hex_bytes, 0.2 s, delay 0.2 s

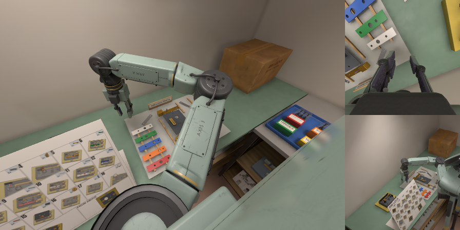R -228 437 411, 0 100 1, -100 0 0, 37. Base. Head -30 48. Camera 545, 0 74 67, 100 0 0

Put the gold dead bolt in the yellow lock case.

77F60E8017FF80363CA65800800800800800
